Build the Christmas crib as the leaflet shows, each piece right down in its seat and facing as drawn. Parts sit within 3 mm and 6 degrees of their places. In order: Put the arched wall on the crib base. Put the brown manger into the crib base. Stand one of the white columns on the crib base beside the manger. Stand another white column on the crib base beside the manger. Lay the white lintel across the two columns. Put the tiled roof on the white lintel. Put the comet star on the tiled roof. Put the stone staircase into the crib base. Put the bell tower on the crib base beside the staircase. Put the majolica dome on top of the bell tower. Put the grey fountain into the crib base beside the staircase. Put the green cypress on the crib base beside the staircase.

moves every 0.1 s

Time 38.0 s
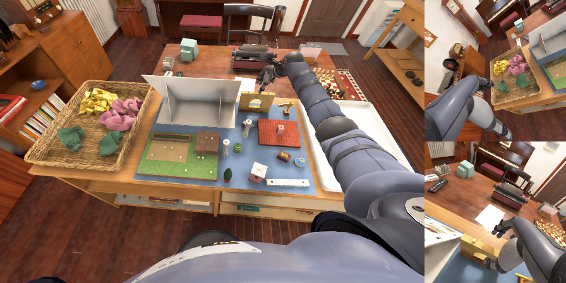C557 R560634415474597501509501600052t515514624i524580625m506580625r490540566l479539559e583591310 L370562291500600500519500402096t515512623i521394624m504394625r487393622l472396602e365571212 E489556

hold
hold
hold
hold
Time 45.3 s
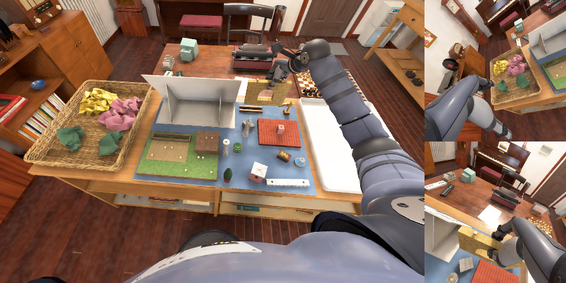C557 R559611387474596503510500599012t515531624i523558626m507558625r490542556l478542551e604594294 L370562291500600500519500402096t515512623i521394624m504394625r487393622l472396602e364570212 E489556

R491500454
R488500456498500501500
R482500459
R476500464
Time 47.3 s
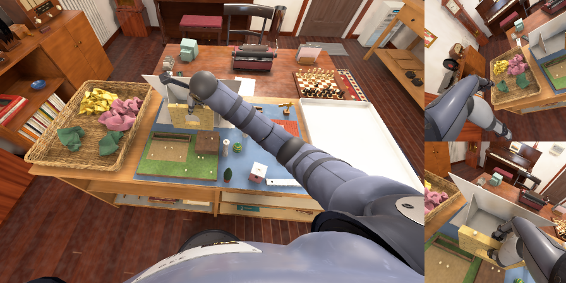C557 R479618361472596500510503599012t515531624i523558626m507558625r490542556l478542551e557606306 L370562291500600500519500402096t515512623i521394624m504394625r487393622l472396602e364570212 E489556

R458512504
R458513504
R459516504
R463520504
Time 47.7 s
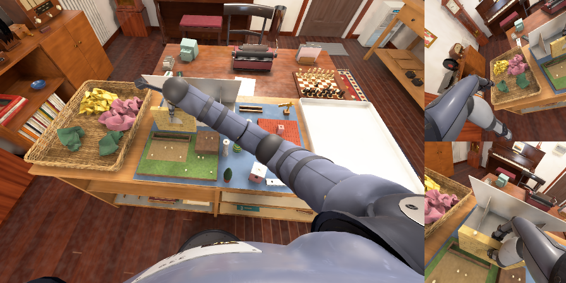C557 R460624364473596500510503599012t515531624i523558626m507558625r490542556l478542551e541604306 L370562291500600500519500402096t515512623i521394624m504394625r487393622l472396602e364570212 E489556

R474529502e482499495
R487535501e497498500
R496524500
R501508501
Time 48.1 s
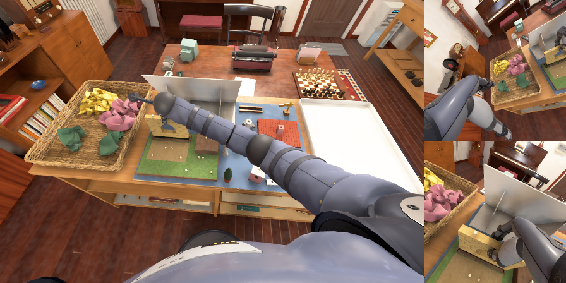C557 R453636364473596501510502599012t516531624i522558625m507558625r490542556l478542551e536603305 L370562291500600500519500402096t515512623i521394624m504394625r487393622l472396602e365571212 E489556

hold
hold
hold
hold
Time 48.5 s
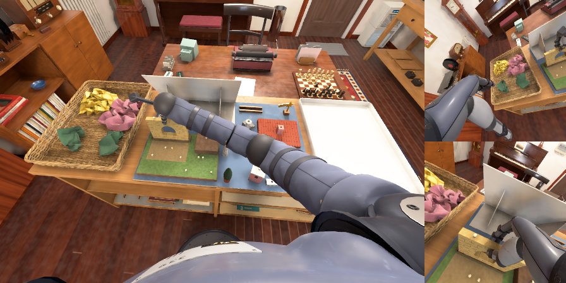C557 R453636364472596501510502599012t516531624i522558625m507558625r490542556l478542551e537603305 L370562291500600500519500402096t515512623i521394624m504394625r487393622l472396602e365571212 E489556

R501501500t503533485r500501500
R501501500
R501501500
hold
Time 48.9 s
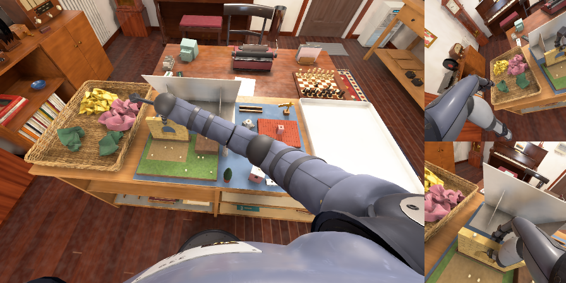C557 R453636364472596501510502599012t516531624i522558625m507558625r490543556l478542551e537603305 L370562291500600500519500402096t515512623i521394624m504394625r487393622l472396602e364571212 E489556

hold
hold
R500499500501500500500
R500499500503500500500
R499499499504501500500
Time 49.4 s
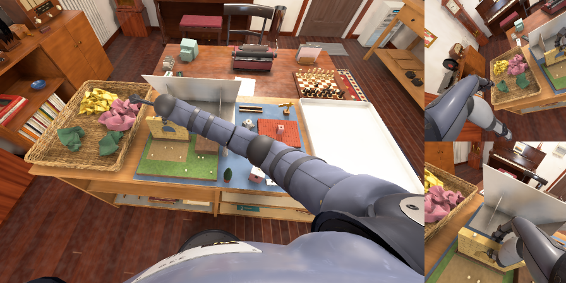C557 R453636365472596503511500599012t516531624i522558625m507558625r490543556l478542551e537603305 L370562291500600500519500402096t515512623i521394624m504394625r487393622l472396602e364571212 E489556

R499499499504500500500
hold
R500499500
hold
hold
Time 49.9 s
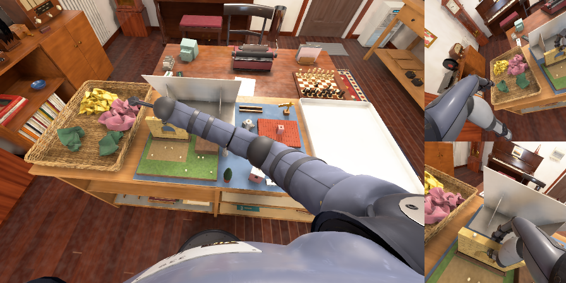C557 R452636364472596506511497599012t516531624i522558625m507558625r490543556l478542551e537604304 L370562291500600500519500402096t515512623i521394624m504394625r487393622l472396602e364571212 E489556

hold
hold
hold
R500498500t502533486i498483493
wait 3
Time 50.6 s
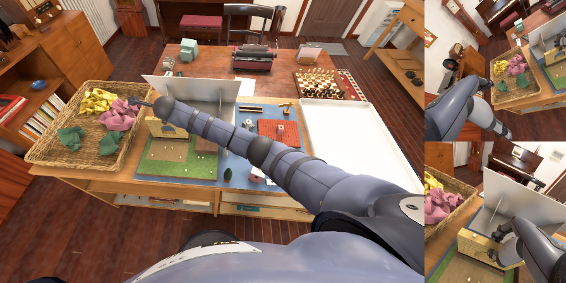C557 R452636365472596506511497599012t515531624i523557626m507558625r490543556l478542551e537604304 L370562291500600500519500402096t515512623i521394624m504394625r487393622l472396602e364571212 E489556

R501500499500501500500
R501501500499502499500
R500502500499502499500
R500502500
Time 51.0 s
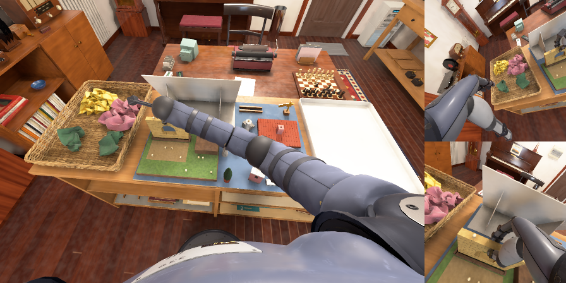C557 R452636365473596506513498599012t515531624i523557626m507558625r490543556l478542551e536604304 L370562291500600500519500402096t515512623i521394624m504394625r487393622l472396602e364571212 E489556

R501503499
R501503499
R501503499
R501504500
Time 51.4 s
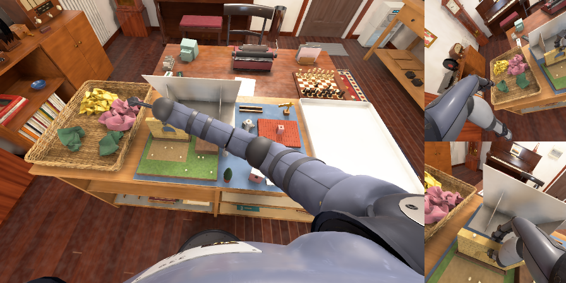C557 R452637364473596506513497599012t515531624i523557626m507558625r490543556l478542551e536604304 L370562291500600500519500402096t515512623i521394624m504394625r487393622l472396602e365571212 E489556

R502505500
R502506500
R502506500
R503507500
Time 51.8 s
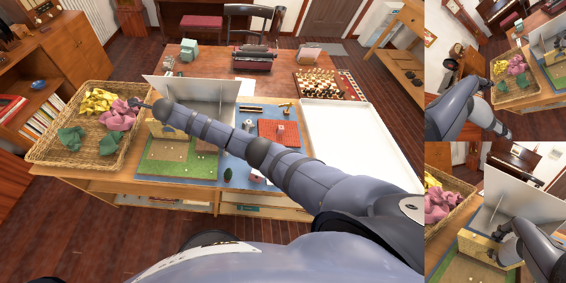C557 R452638364473596506513497599012t515531624i523557626m507558625r490543556l478542551e536604304 L370562291500600500519500402096t515512623i521394624m504394625r487393622l472396602e365571212 E489556

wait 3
R504505500
R503504500
R502503501e502497504
R502503501500501500500e503494506
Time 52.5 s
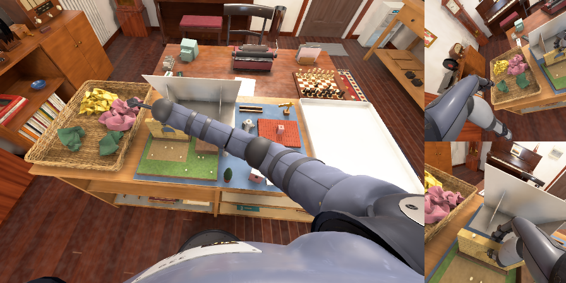C557 R451638364473596506513497599012t515531624i523557626m507558625r490543556l478542551e536604305 L370562291500600500519500402096t515512623i521394624m504394625r487393622l472396602e365571212 E489556

R501502501
R500499500e502495504
R499497499500500501500
R500499499
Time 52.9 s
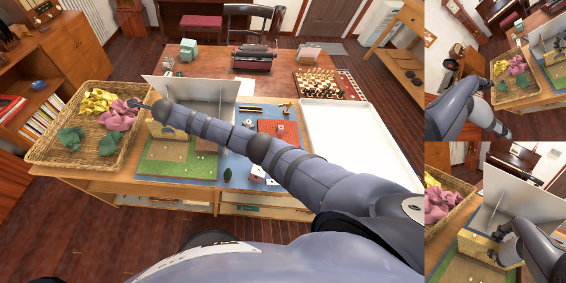C557 R451638364473596506514497599012t515531624i523557626m507558625r490543556l478542551e536602306 L370562291500600500519500402096t515512623i521394624m504394625r487393622l472396602e364571212 E489556

R502501499500500502500
R503501500
R503501501500500502500
R502501500500500503500
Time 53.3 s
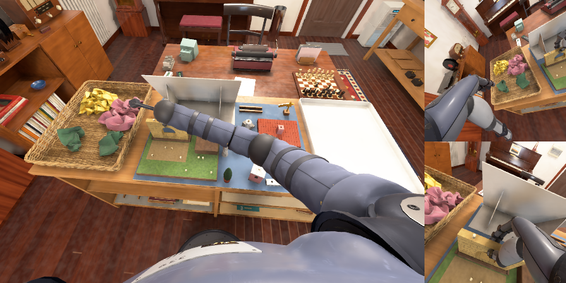C557 R452639364470595506514498599012t515531624i523557626m507558625r490543556l478542551e538603306 L370562291500600500519500402096t515512623i521394624m504394625r487393622l472396602e364571212 E489556

R502502500
R502502500501500501500
hold
R501503499
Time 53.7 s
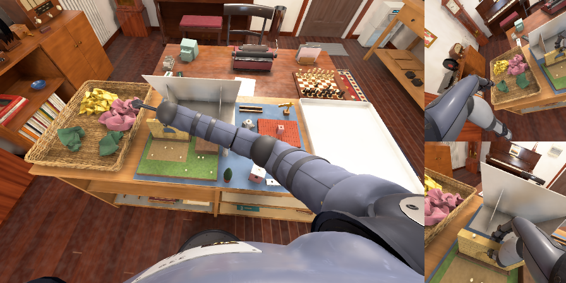C557 R453639364468595507514497599012t515531624i523557626m507558625r490543556l478542551e540604305 L370562291500600500519500402096t515512623i521394624m504394625r487393622l472396602e365571212 E489556

R501503500
R501503500
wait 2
R501502500t501518495i499492497m499492497
R501501500t501500500i500499500m500499500
R501501500t500499500i500502500m500501500
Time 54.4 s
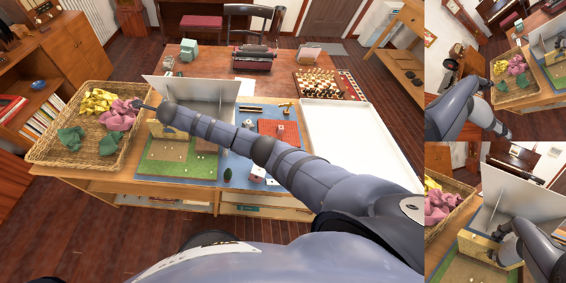C557 R453639364468595507514497599015t515529625i523558626m507559625r490543556l478542551e540604305 L370562291500600500519500402096t515512623i521394624m504394625r487393622l472396602e364571212 E489556

Rt500498500i500503500m500503500
Rt499498499i500504499m500504499
Rt500494500i500509500m500508500r500499502l500499501
Rt500487500i500516500m500515500r500500504l501498505
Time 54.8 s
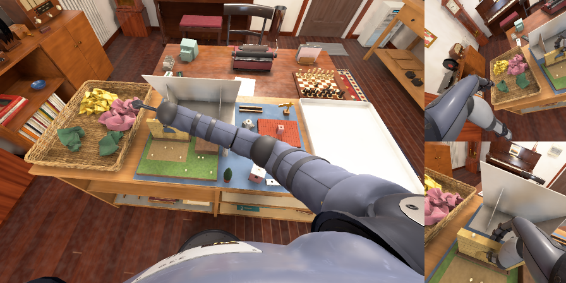C557 R453640364468595507514497599026t515525624i523566625m507566625r490542557l478541552e540604305 L370562291500600500519500402096t515512623i521394624m504394625r487393622l472396602e364571212 E489556

R500499500t500489500i500514500m499514500r500499503l500499503
Rt500494500r500498506l501499505
Rt500502500i500499500m499500500l501499504
R500488499t500496500i500505500m500505500r500499505
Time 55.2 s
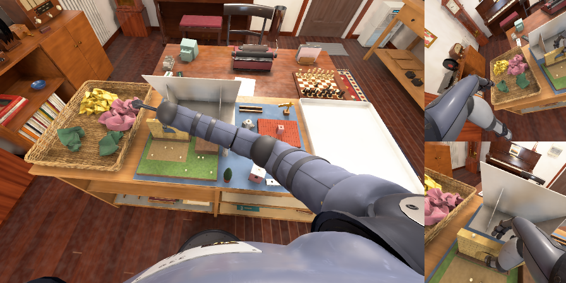C557 R453639364469595507514497599044t515518625i523576625m506576625r490540564l479539558e540604305 L370562291500600500519500402096t515512623i521394624m504394625r487393622l472396602e364571212 E489556

R501471499r500500502l500500502
R511465498r500500502l500500502e510491510
R524471496500501500500
R535483494499503498500
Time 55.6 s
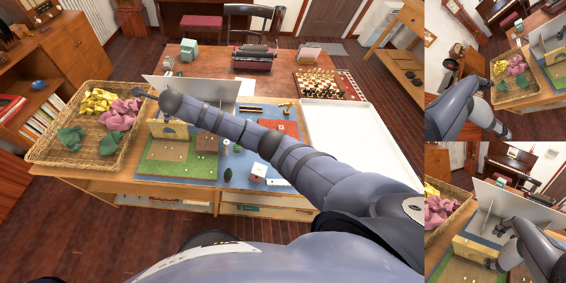C557 R460626363469595508515497599054t515513624i523581625m507582625r490540566l479539560e544602308 L370562291500600500519500402096t515512623i521394624m504394625r487393622l472396602e365571212 E489556

R541493493499504496500
R542498492499504496500e531504499
R543500492499504496500
R543502492499504496500
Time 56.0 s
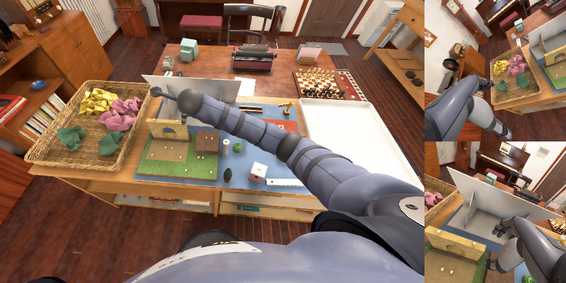C557 R478625359475596509521497598054t515513624i523581625m507582625r490540566l479539560e558603307 L370562291500600500519500402096t515512623i521394624m504394625r487393622l472396602e364570212 E489556

R543502491499504496500
R543501491499504496500e534501494
R542501492499504497500
R542501492500503497500
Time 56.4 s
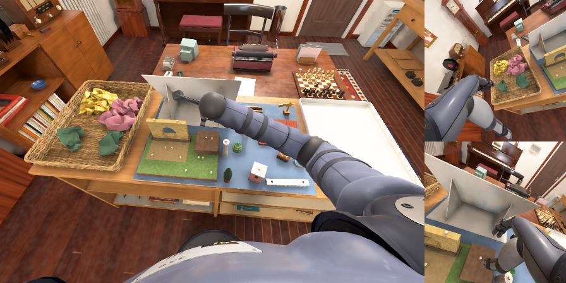C557 R497625356480597509527496596054t515513624i523581625m507582625r490540566l479539560e572604304 L370562291500600500519500402096t515512623i521394624m504394625r487393622l472396602e364570212 E489556

R542501492500503496500
R541501493499504496500e532495490
R541501493499504497500
R542501493499504496500
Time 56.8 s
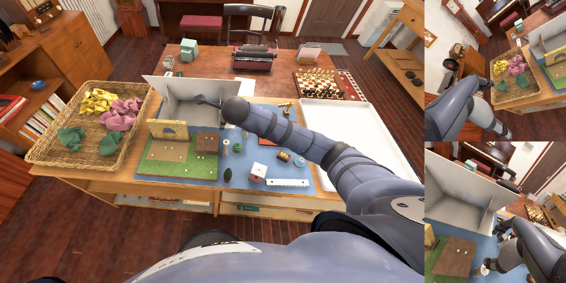C557 R515626352485598510532495595054t515513624i523581625m507582625r490540566l479539560e586603299 L370562291500600500519500402096t515512623i521394624m504394625r487393622l472396602e364571212 E489556

R542501492499504496500
R542502492499505497500
R542504492499505497500e533489485
R541505492499505497500
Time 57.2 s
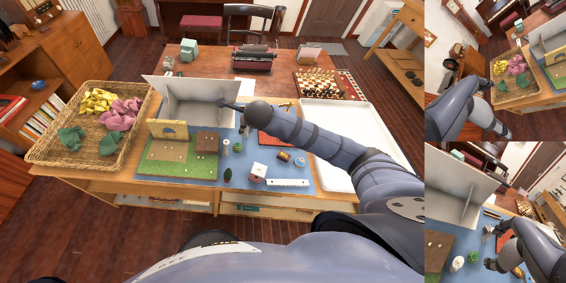C557 R534627349491599510538495592054t515513624i523581625m507582625r490540566l479539560e600599292 L370562291500600500519500402096t515512623i521394624m504394625r487393622l472396602e364570212 E489556

R541506491498505497500
R541507491498506497500
R541509491498506497500
R541509491499506497500
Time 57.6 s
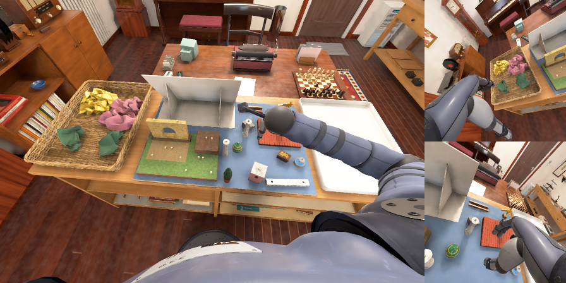C557 R552630345495600508546495589054t515513624i523581625m507582625r490540566l479539560e613594283 L370562291500600500519500402096t515512623i521394624m504394625r487393622l472396602e364570212 E489556

R541508492499506497500e526477480
R540508492498506497500
R541508491498506497500
R540512491499506497500
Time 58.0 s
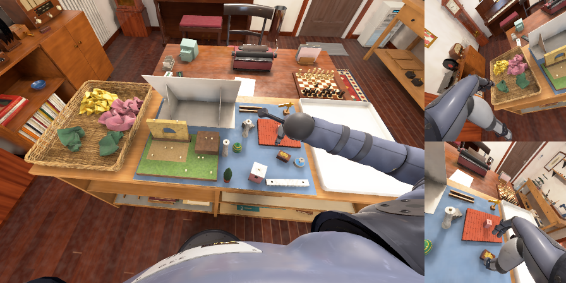C557 R570635341500600506553495584054t515513624i523581625m507582625r490540566l479539560e624584274 L370562291500600500519500402096t515512623i521394624m504394625r487393622l472396602e364571212 E489556

R537516492499506497500
R530524494499505498500
R521533496499502499500
R513539498
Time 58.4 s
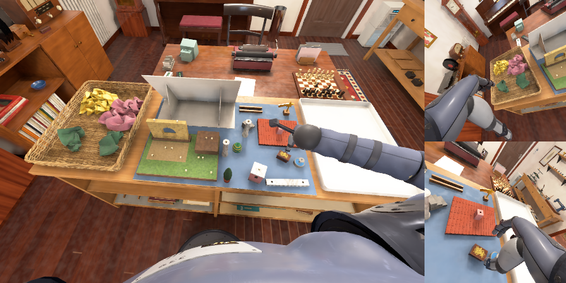C557 R581647338503600504557495582054t515513624i523581625m507582625r490540566l479539560e628578269 L370562291500600500519500402096t515512623i521394624m504394625r487393622l472396602e364571212 E489556

R508542499
R504531499
R501514499
hold
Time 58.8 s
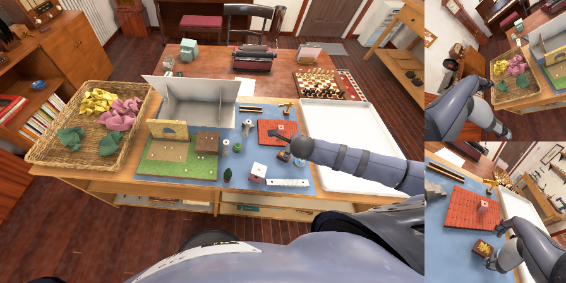C557 R583657338503600504557495582054t515513624i523581625m507582625r490540566l479539560e627583267 L370562291500600500519500402096t515512623i521394624m504394625r487393622l472396602e364571212 E489556

hold
R500501500t500502500i500499500
R500507500t500504500m500499500
R500513500t501514498i500494499m500494499r500500498l500500498e497506502
R500517500t500502500i500499500m500499500r500500499l500500499
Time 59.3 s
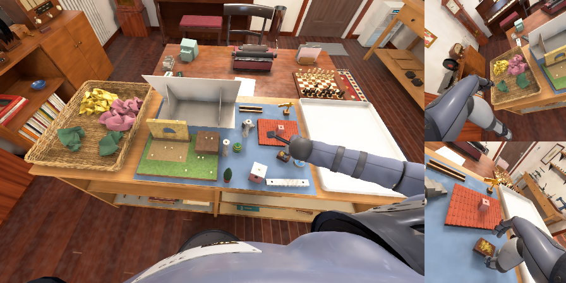C557 R583660338503600504557495582047t515518624i523579625m507580625r490540566l479539559e626585267 L370562291500600500519500402096t515512623i521394624m504394625r487393622l472396602e364571212 E489556

R500517500t501512498i500493499m500494499r500500498l500500499
R500517499t499495501i500500501m500499501r500500501l500500501
R500516500
R501510500
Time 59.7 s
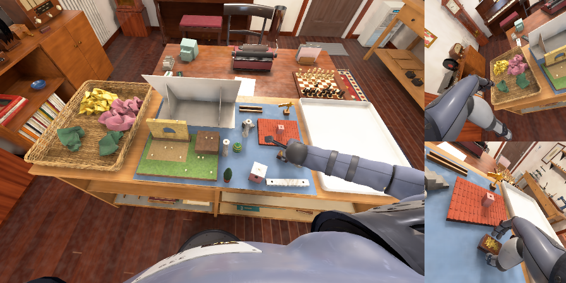C557 R583667338503600504557495582043t515519624i523577626m507577625r490540566l479539559e624589267 L370562291500600500519500402096t515512623i521394624m504394625r487393622l472396602e364570212 E489556

R500503500t500497500
hold
hold
R500500500t500505500i500495500m500496500
Ri500494500m500495500
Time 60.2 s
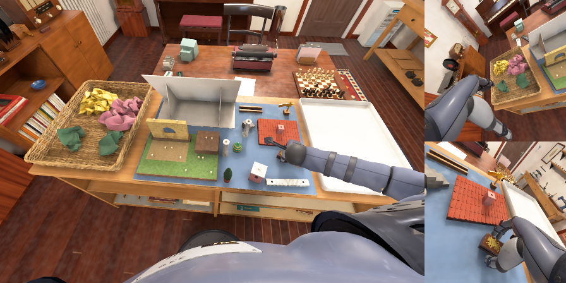C557 R583668338503600504557495582044t515517624i523577626m507576625r490540566l478539560e624589267 L370562291500600500519500402096t515512623i521394624m504394625r487393622l472396602e364570212 E489556

Rt500505500i500494500m500495500
Rt500504500i500493500m500495500
Rt500504500i500494500m500495500
Rt500504500i500493500m500495500
